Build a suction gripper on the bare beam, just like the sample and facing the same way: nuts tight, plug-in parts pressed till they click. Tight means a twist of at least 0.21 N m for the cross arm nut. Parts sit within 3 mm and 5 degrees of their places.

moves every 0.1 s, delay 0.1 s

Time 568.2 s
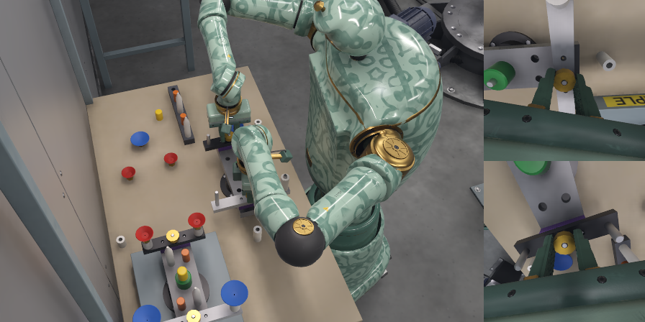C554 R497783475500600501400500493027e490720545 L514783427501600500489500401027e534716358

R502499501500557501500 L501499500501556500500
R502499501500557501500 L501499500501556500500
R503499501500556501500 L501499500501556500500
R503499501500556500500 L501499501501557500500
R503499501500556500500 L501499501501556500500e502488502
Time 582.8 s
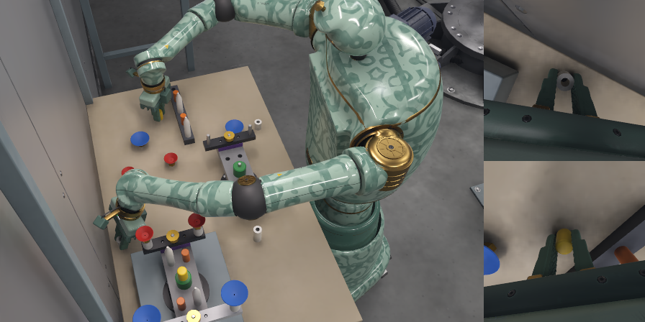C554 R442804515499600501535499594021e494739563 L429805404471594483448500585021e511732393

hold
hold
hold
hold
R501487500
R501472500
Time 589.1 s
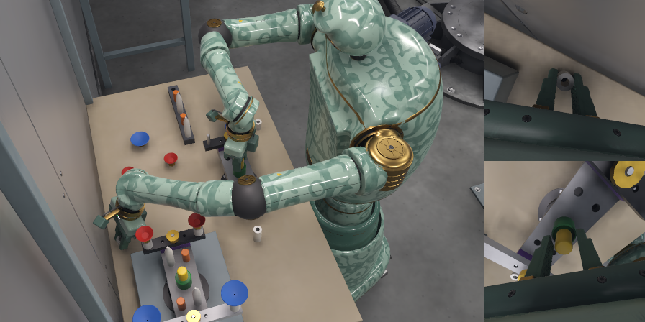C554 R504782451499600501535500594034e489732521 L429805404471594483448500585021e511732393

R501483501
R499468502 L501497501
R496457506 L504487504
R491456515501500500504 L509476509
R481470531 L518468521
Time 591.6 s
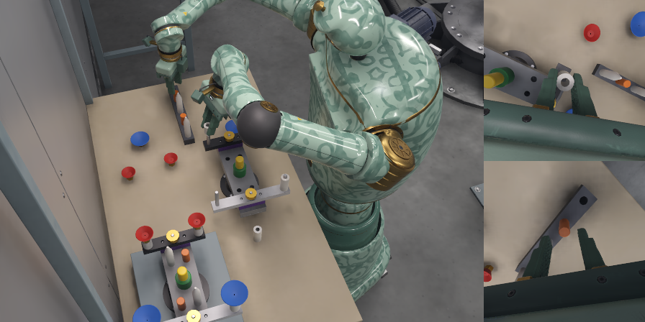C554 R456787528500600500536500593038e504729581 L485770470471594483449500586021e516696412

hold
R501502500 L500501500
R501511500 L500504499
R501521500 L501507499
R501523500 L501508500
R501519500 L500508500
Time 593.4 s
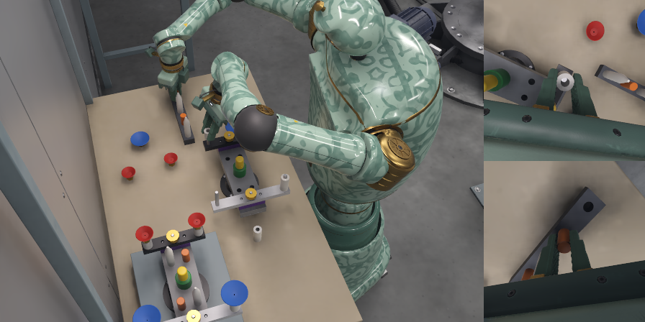C554 R456797528500600500536500593016e504734581 L485775470471594483449500586021e514699413

L501516500
L501514499500500500514
L501508499
hold
hold
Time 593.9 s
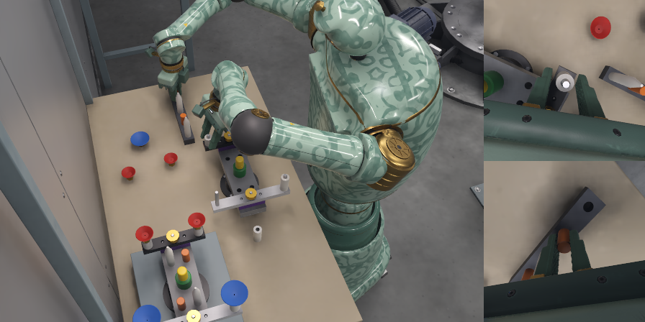C554 R456797528500600500536500593016e504734581 L485783470471594483449500586035e513704413

R500497499 L500497500
R500486500 L500487500e502495497
R501471500 L501474500e505488495
R501455500 L501458500
R502444498 L503450497501499500500
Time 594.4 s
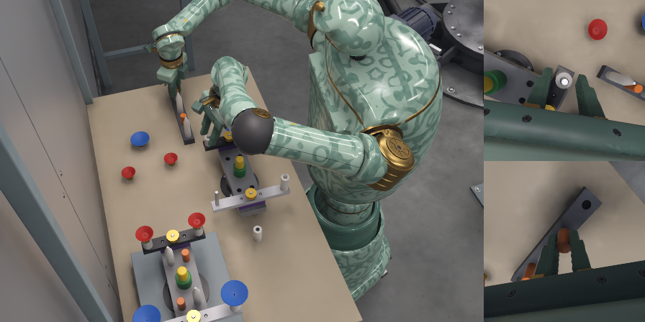C554 R455791528499600500536500593016e504732581 L485777470471594483449500586035e514701412

R509444490 L511460481502495497500
R517451478 L520476464503492495508
R526466465 L525493453504489494500
R535480456 L527505449505488493500
R538487452 L528510448505488493500
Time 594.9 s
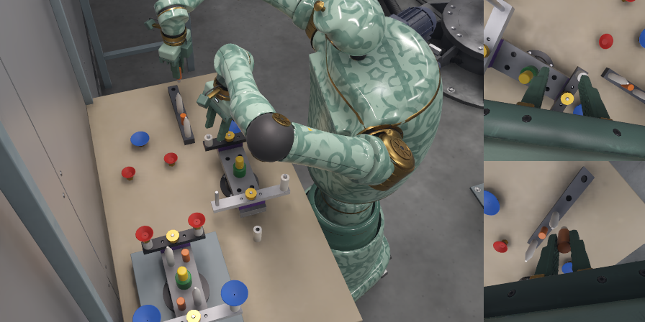C554 R462765519499600500536500593016e503719578 L492760457478596485440499580043e521691397

R539488451 L529510448505487493500
R539488451 L529510448505487493500
R540488451 L529510448505488493500
R539488451 L529510448506488494500
R539488451 L528511450506488495500
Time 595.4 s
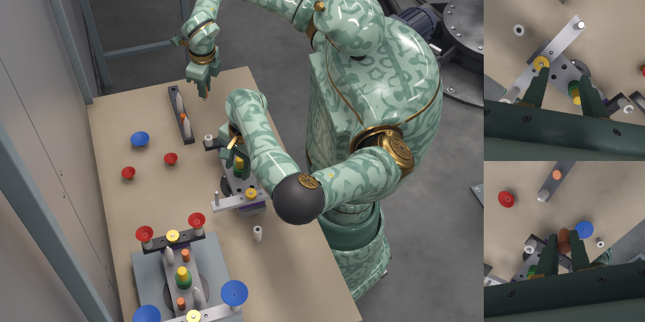C554 R483759493499600501536500593016e495716563 L507765429492599492423499564043e534698366

R539488450 L525521455505489495500
R538492452 L521531462504490496500
R530513463 L513541477502494497500
R521536475 L506546491
R511550487 L501538499
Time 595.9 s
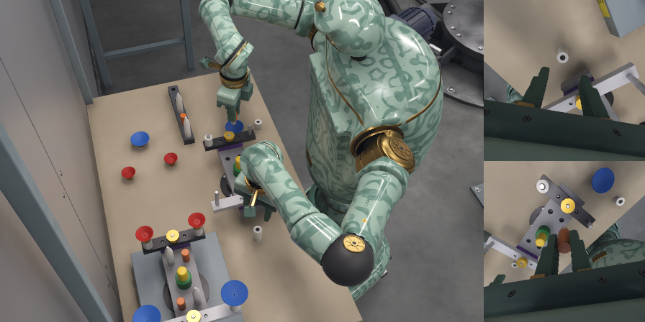C554 R502757469499600502536499593016e490715538 L518778408499600501413499550043e553712346

R504553495 L500525501
R502542499e498533501 L501512500
R502527500499501500500e500523501
R501513500
hold
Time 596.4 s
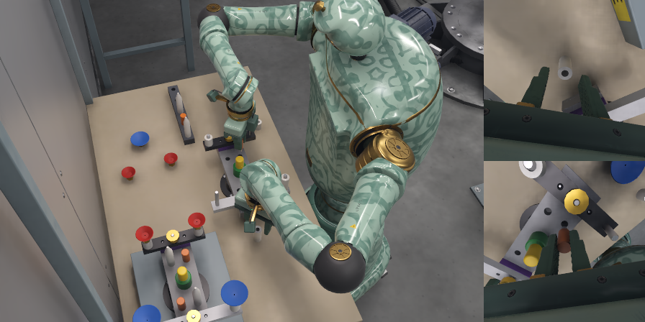C554 R505780465500600501536499593016e488731535 L518790408500600500413500550043e551718346

hold
hold
R501504501 L500510501
R501508501 L500521501
R500508500 L500524500
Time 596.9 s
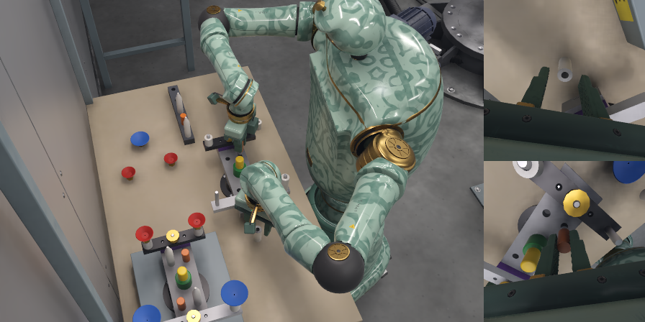C554 R505782466500600501537499593016e488732535 L518794408500600500413500550043e550718346

R500506500 L500520500
R501506500 L501512500
R501506501 L501504500
hold
L500500501
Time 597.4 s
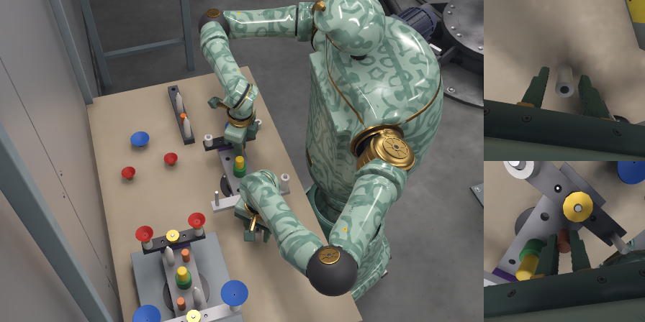C554 R505786466500600501537499593016e488735535 L518801408500600500413500549043e548723347

hold
hold
R500506500 L500499500500500501460
R500511500 L501499500500500501460
R500511500 L501500500500500500463
R500508500
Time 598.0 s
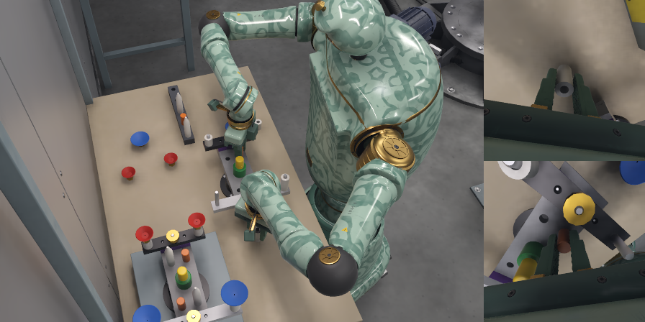C554 R505788466500600501537499593016e488736535 L518801408499600500413499549021e548723347

R500509500
R500507501
R500503501
R500498501
hold
hold
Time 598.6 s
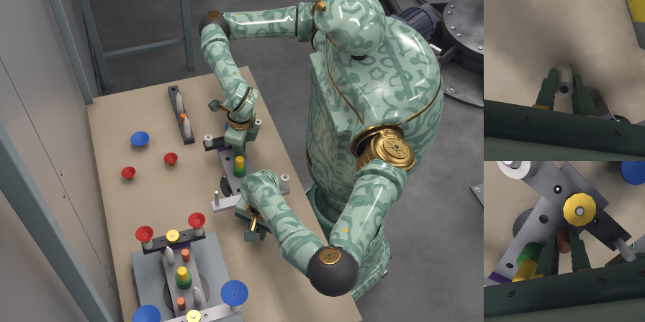C554 R505789466499600501536499593016e488736535 L518801408500600501413499549021e548723347

R500497500
hold
R500500500
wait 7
R500500500500500500514
hold
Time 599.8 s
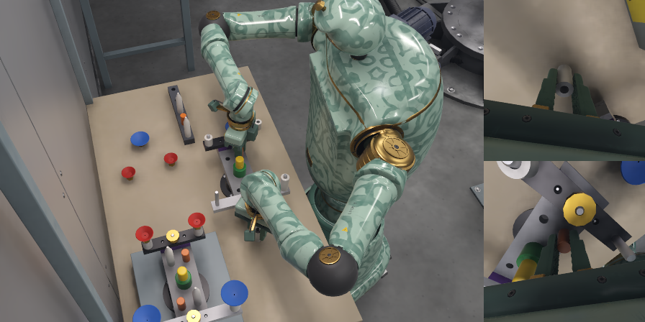C554 R505789466499600501537499593019e488736535 L518801408500600500413499549021e548723347

hold
R501490500 L498492501
R501474501 L496481503
R501458503 L493466504
R501447505 L490454506
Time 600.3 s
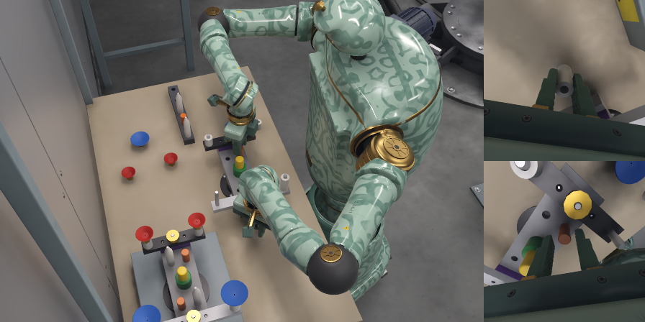C554 R505781466499600501537499593030e488733535 L517795409500600500413499549021e548721347

R507456520498500496500 L486447508
R516480541496500490512 L483446509
R521500556495500486500 L479447512
R523511560495500485500 L475449514
R523519557495500485500 L471460515
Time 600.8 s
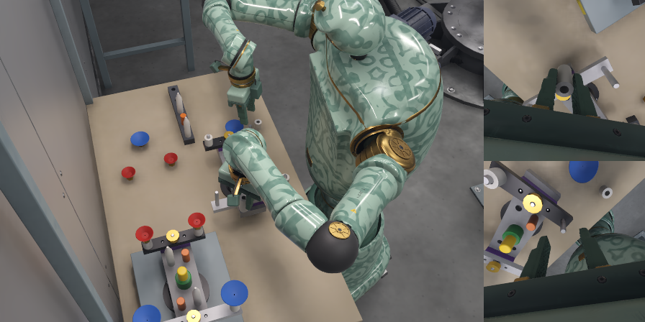C554 R512768484514599494537501593042e490728552 L507768413500600500413500550021e546708351

R522525553496500486500 L466475516501501500500
R517536539498500490500 L469492514
R510548520499500494500 L477504510
R505546506 L487507505
R502534501
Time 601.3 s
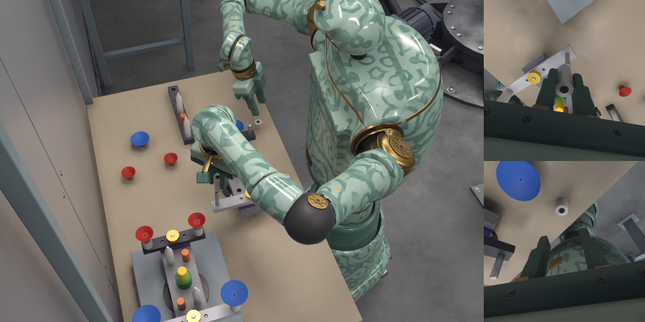C554 R520787503532594488537500593042e505744581 L493760420500600500414500550021e536702362

R501519500
R501507501
hold
R500500500
hold
R501506500 L500502500
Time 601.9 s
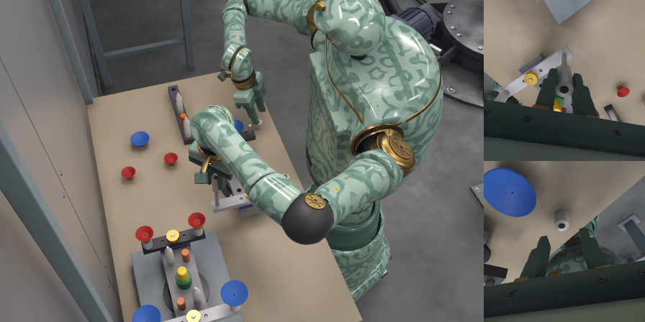C554 R520794504532594488537499593042e507748582 L492761420500600501414500550021e535702362

R501516500 L500506500499500500500
R500522499 L500508500e499500501
R500522499 L500508500
R500515500 L501507500
R501507500 L501508500
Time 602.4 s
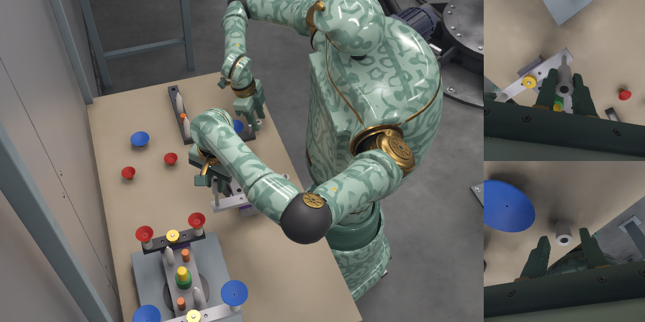C554 R520803504532594488537499593042e508752582 L492764420500600500414500550021e535703363

L501506500
R500500500
hold
R500499500499500500460 L500499500
R500499500499500500460
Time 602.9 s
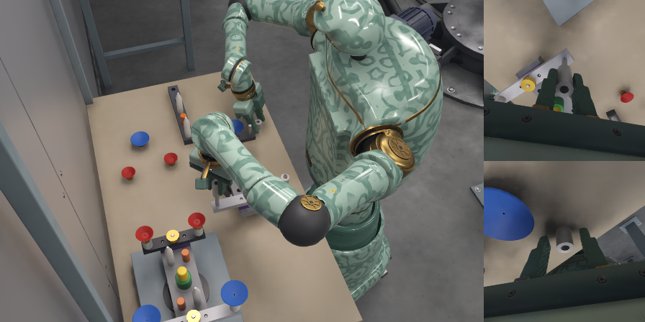C554 R520805504532594488537499593042e509753582 L492766420500600500414500550021e534704362

R501500500500500500463
R501500500
hold
hold
L501507500
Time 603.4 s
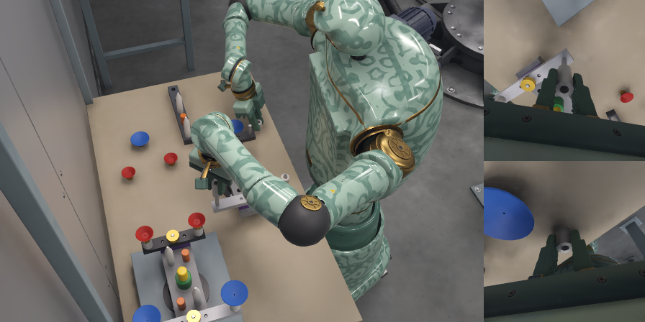C554 R520805504532594488537500593019e509753582 L492766420500600500414500550021e534704362

L501516500
L500522499
L500523500
L501519500
L501514500500500501513
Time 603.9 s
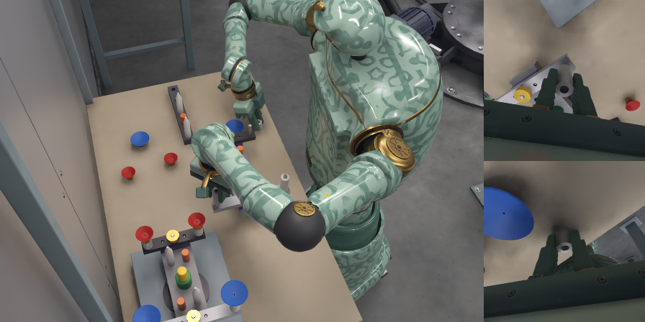C554 R520805504532594488537500593019e509753582 L492776420500600500414500550021e533708362

L500508500
L501502500500500500500
hold
R500498500 L500497500
R500489501 L500487500
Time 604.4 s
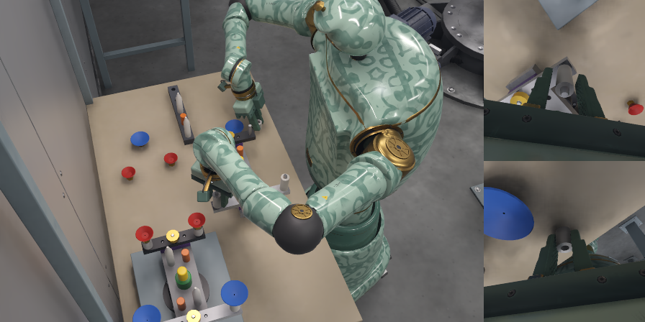C554 R520805504532594488537500593019e509753582 L492779420500600500414500550034e532710362

R501477501 L500473500
R501464499 L500456501
R499454496 L497449503499501500500
R497451488 L480468511496507502500
R494453480 L462495521493514505526
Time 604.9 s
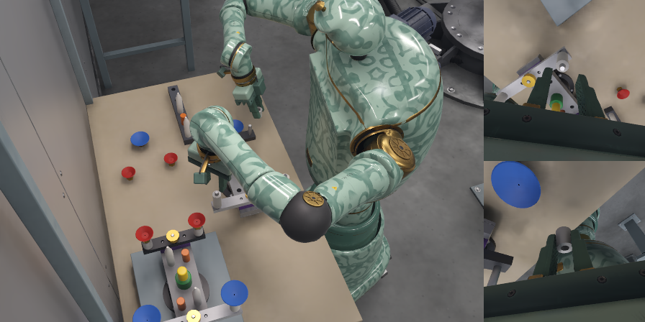C554 R519787502531594487537500593019e506747581 L490760421499600499414499552034e535702363

R491456473 L453516526491517507500
R490460468 L451525526491517508500
R491473463 L452528526492517508500
R491488462 L452529526493518509500
R493500471 L450529527493518510500
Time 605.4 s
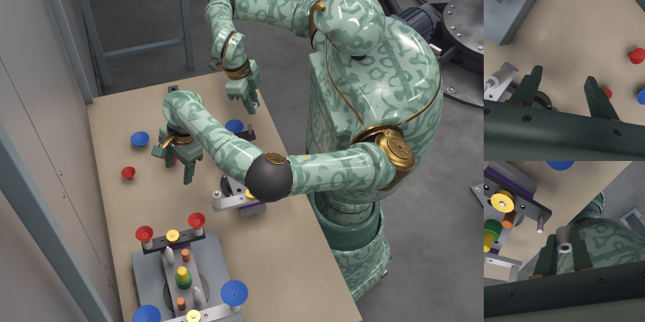C554 R515768486532594488537499593019e494737564 L465770435485598486434500575060e520702385

R495506482 L450528528493518511500
R498506491 L451528529494518512500
L452528528495517512500
L455526526496516511500
L460523525497515510500
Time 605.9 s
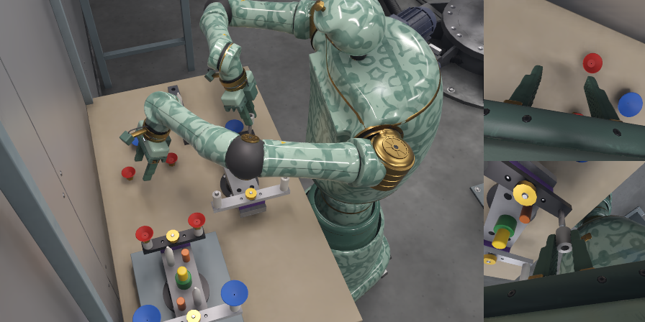C554 R513770479531594488537500593019e491737555 L439785449463592484461500592060e510715407

L469517519498512508500
L480512513499508506500
L490506507
L497502503500502502500
hold
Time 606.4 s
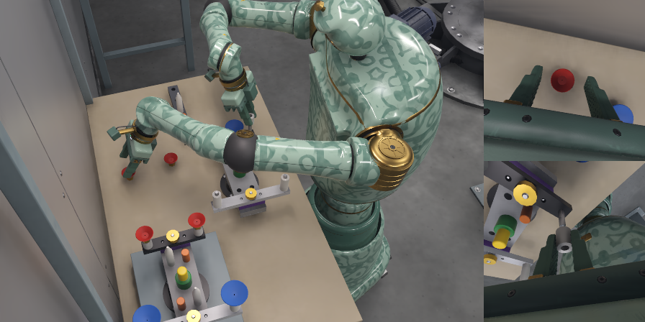C554 R513770479531594488537500593019e491737555 L427792456453587488475499597060e508727419

hold
R501503500 L501511501
R501507499 L501522502
R500508499 L501524501
R500507500 L501520500
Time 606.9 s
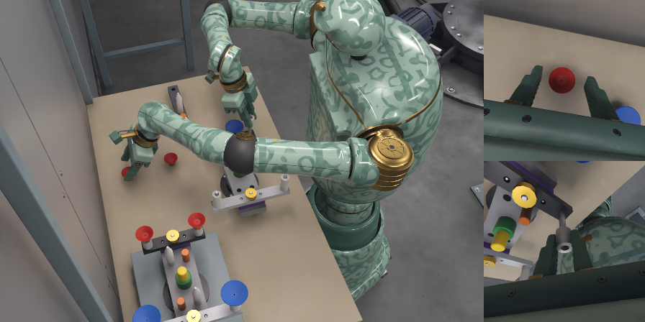C554 R513772479532594488537500593019e491738555 L427798457452587489476499597060e508730420

R501507500 L501512500
R501507500 L501504501
R501504500
R501501500 L500500500
hold
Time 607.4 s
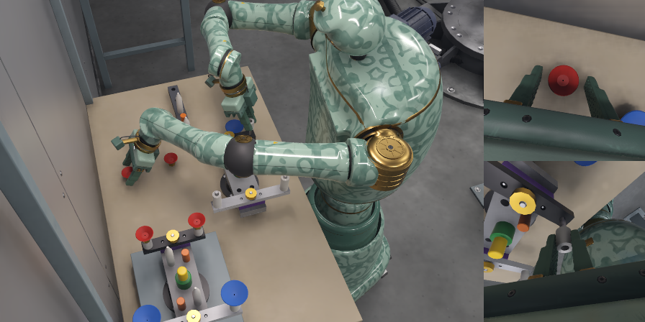C554 R513775479531594488537500593019e492740555 L427802457452587489475499597060e508733421

L501499500500500500464
L501499500
hold
hold
hold
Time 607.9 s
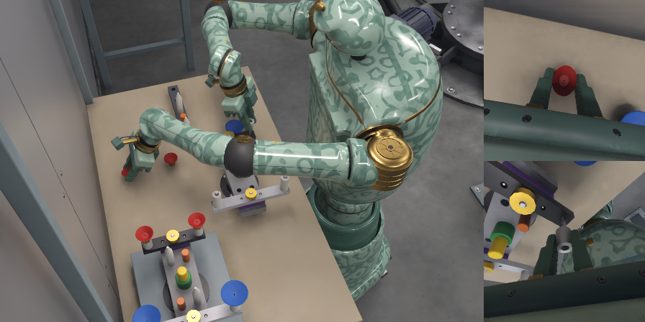C554 R513775479531594488537500593019e492740555 L427803457452587489475499597030e508734421

hold
hold
R501508500 L500499500500500500496
R501515500
R501516500
R501513500500500500515
